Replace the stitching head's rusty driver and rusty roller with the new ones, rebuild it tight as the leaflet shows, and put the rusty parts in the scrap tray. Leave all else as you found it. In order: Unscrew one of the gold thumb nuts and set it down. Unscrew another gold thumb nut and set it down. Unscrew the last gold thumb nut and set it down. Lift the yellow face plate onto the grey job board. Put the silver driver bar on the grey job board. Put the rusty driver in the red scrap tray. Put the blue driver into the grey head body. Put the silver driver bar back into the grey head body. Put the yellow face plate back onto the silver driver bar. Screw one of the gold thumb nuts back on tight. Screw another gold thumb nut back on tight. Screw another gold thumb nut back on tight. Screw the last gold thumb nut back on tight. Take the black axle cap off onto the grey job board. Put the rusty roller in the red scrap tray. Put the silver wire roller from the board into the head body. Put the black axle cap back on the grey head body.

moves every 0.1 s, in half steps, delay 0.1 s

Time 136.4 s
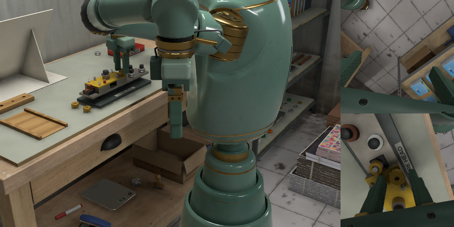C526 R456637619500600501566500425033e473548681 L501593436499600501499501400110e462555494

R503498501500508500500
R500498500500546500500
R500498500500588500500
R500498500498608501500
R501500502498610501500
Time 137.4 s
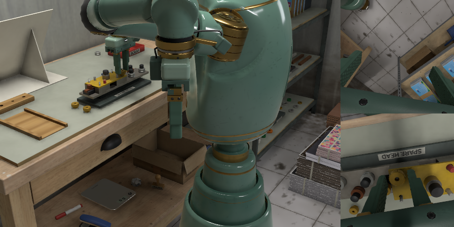C526 R456637619500600501431501428033e473553684 L501593436499600501499501400110e462555494

R501500502498610501500
R503500501500612500500
R502500499500610500500
R502500499500610500500
R500500500501610502500
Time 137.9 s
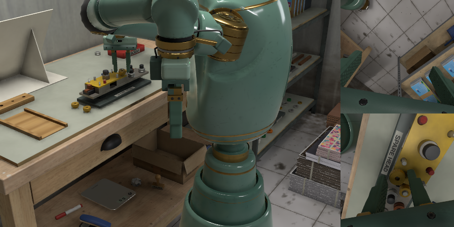C526 R456637619501600500403501523033e473558686 L501593436499600501499501400110e462555494

R500500500501612502500
R500498500500610500500
R503498501500610500500e501512506
R503500501500610500500
R500500500500610500500
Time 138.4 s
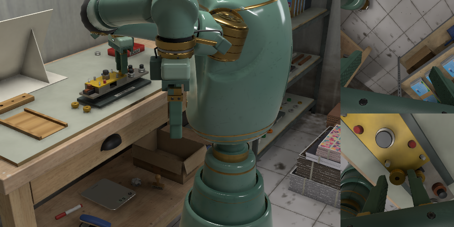C526 R456637619500600500470500595033e473563687 L501593437499600501499501400110e462555494

R500500500500612500500
R500500500501610502500
R502500499500610500500
R502500499500612500500
R501500502500612500500
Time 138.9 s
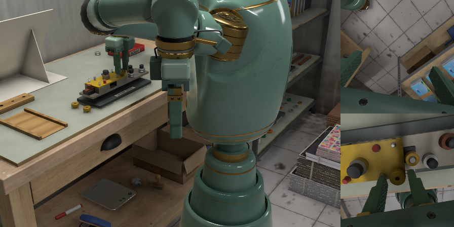C526 R456637619501600500567500574033e473569688 L501593436499600501499501400110e462555494

R501500502500610500500e502516504
R501500502500610500500
R502500499501612502500
R502502499500604500500
R500500500500564500500
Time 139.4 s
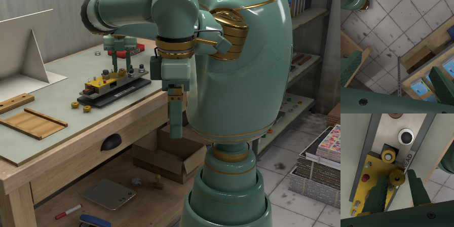C526 R456637619500600500598500480033e473575689 L501593437499600501499501400110e462555494

hold
R502498499500502500500
R502500499500500500480
hold
hold
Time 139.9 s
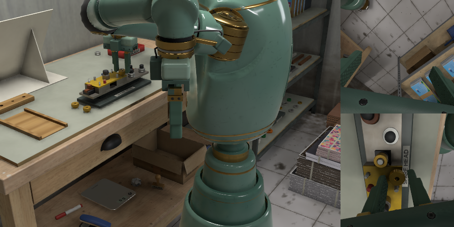C526 R456637619500600500592500461024e473576689 L501593436499600501499501400110e462555494

hold
R500500500500492500500
R500500500500454500500
R500500500500412500500
R500500500500392500500
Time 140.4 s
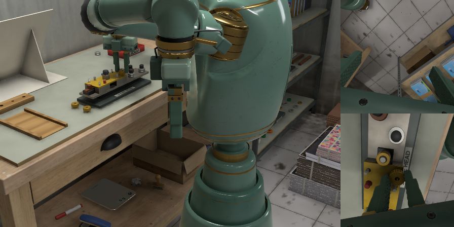C526 R456637619500600500600500494023e473574689 L501593437499600501499501400110e462555494

R502500499500390500500e500472500
R502500499500390500500
R502500499500388500500
R500500500500388500500
R500500500500388500500
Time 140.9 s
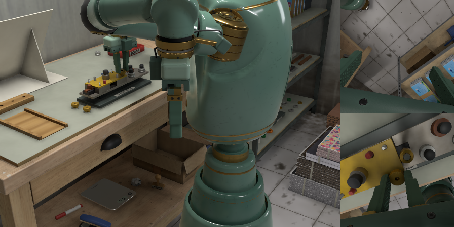C526 R456637619500600500555500583023e473568688 L501593437499600501499501400110e462555494

R500500500500390500500
R502500499500390500500e499472489
R502500499501390502500
R502500499501390502500
R500500500502388499500
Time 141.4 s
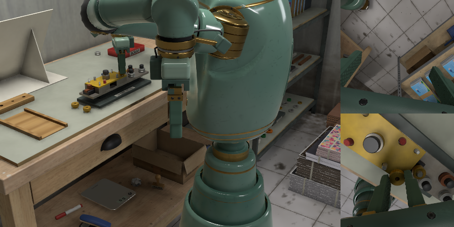C526 R456637619499600500457500590023e473561687 L502593437499600501499501400110e462555494

R502500499502388499500
R502500499500388500500
R502500499500388500500
R502500499500388500500
R502500499500390500500
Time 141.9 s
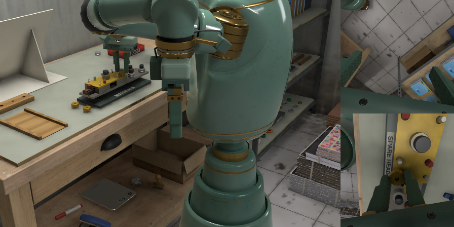C526 R456637619500600500400500508023e473557685 L501593437499600501499501400110e462555494

R502500499500388500500
R502500499500390500500
R502500499500388500500
R502500499500390500500e502478490
R502500499500390500500
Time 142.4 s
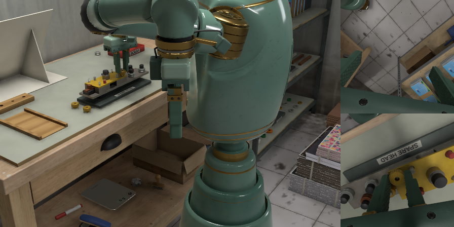C526 R456637619500600500443500418023e473552684 L501593437499600501499501400110e462555494

R502500499500388500500
R502500499500388500500
R502500499500388500500
R502500499500390500500
R502500499500396500500
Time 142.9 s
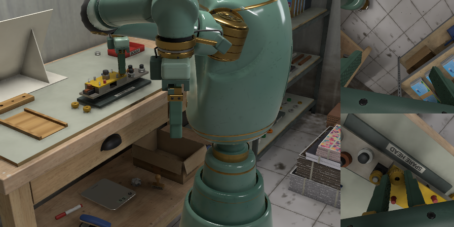C526 R456637619500600500542500409023e474549682 L501593437499600501499501400110e462555494

R502500499501434502500
hold
hold
hold
R502500499502500499514
R502500499502500499510
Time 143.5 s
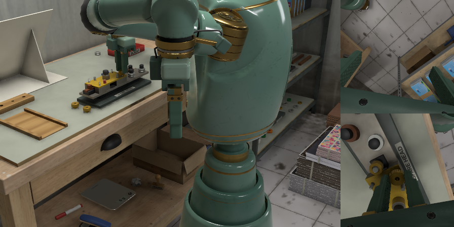C526 R456637619500600500566500425023e474548681 L501593437499600501499501400110e462555494

hold
R500498500
R500498500500526500500
R500498500498570501500
R500500500498600501500e501506506
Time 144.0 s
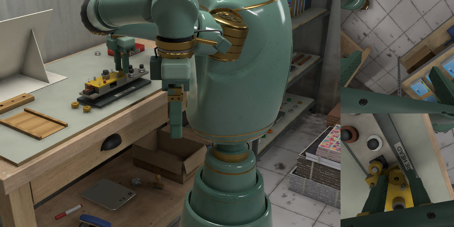C526 R456637619500600501555500416033e473549682 L501593437499600501499501400110e462555494

R500500500500610500500
R500500500500610500500
R501500502500610500500
R501498502500612500500
R503500501500610500500
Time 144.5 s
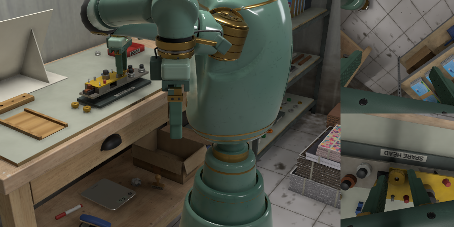C526 R456637619500600500458501409033e473552683 L501593436499600501499501400110e462555494

R502500499498612501500
R500500500499610503500
R500498500500610500500
R500498500500610500500
R502500499500612500500e499510503
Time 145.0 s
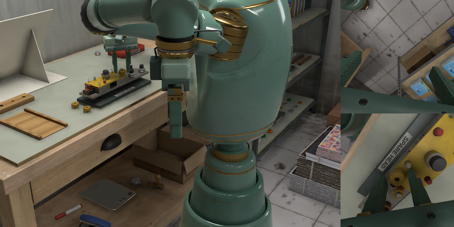C526 R456637619500600500400500491033e473557685 L501593437499600501499501400110e462555494

R502500499500612500500
R501500502500610500500
R501500502501610502500
R502500499501610502500
R502500499500612500500
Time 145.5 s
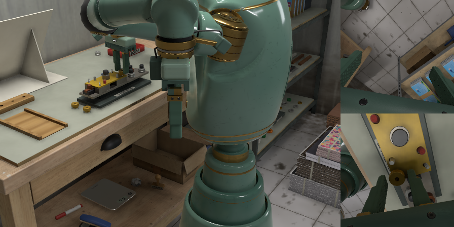C526 R456637619500600501442500582033e473561687 L501593437499600501499501400110e462555494

R500498500498610501500
R501498502498612501500
R503500501500610500500
R500500500500610500500e499516503
R500500500500610500500
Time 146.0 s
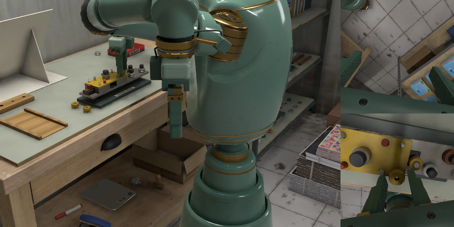C526 R456637619500600500541500591033e473567688 L501593437499600501499501400110e462555494

R500500500500610500500
R503500501500612500500
R501500502500610500500
R500500500500610500500
R502500499500612500500e500518500
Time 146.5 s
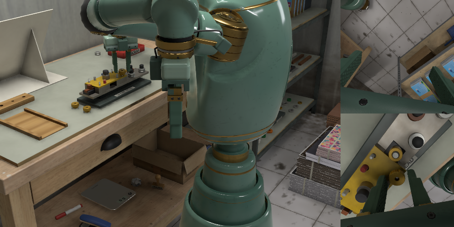C526 R456637619500600500599500511033e473573689 L501593437499600501499501400110e462555494

R502500499500586500500
R502500499500540500500
R500500500
R500500500500500500500
R500498500500500500480
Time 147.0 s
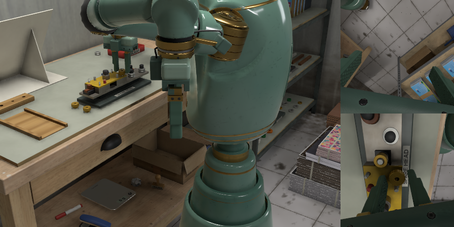C526 R456637619500600500592500462033e473575689 L501593437499600501499501400110e462555494

hold
hold
hold
R500498500500474500500
R500498500500430500500
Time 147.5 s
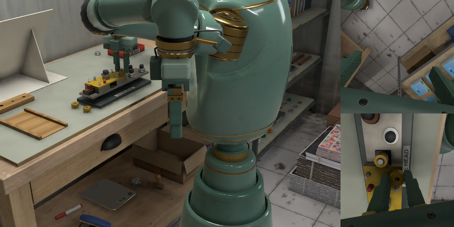C526 R456637619500600500595500468024e473575689 L501593437499600501499501400110e462555494

R500498500500400500500
R500498500500392500500
R502498499500388500500
R502498499500390500500
R502498499500390500500e499472494
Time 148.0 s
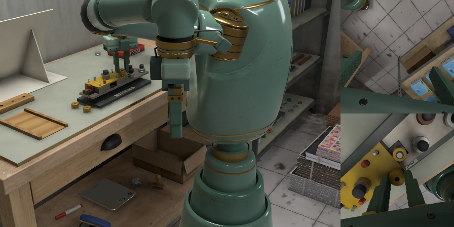C526 R456637619500600500578500562024e473569689 L501593437499600501499501400110e462555494

R500498500502390499500
R500498500502390499500
R500498500500390500500
R502498499500390500500
R502498499500390500500
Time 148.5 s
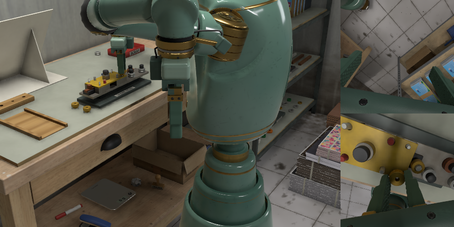C526 R456637619500600500486500599024e473563687 L501593437499600501499501400110e462555494

R502498499500388500500e500472491
R502498499500388500500
R502498499500390500500
R502498499500390500500
R502498499500388500500
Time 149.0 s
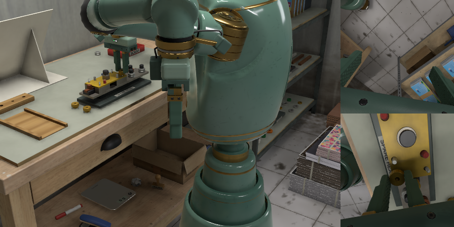C526 R456637619500600500407500538024e473558686 L501593437499600501499501400110e462555494

R502498499500390500500
R502498499500388500500
R502498499500388500500
R502498499500390500500e501482493
R502498499500388500500
